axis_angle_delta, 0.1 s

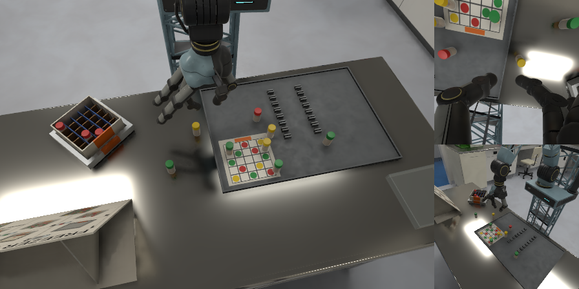R 543 21 995, 1 -2 -100, 29 -96 2, 31, tips 0 -29 176, 30 124 157, 0 26 178, -30 121 160. Camera 1022 31 1583, -51 2 -86, 4 100 0

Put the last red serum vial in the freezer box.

position: -1.0 6.8 -0.1; rotation: 0.10 0.05 -0.99 7.8; gripper: 3.2; thumb: 0.0 0.0 0.0; index: 0.0 0.0 0.0; middle: 0.0 0.0 0.0; ring: 0.0 0.4 -0.4
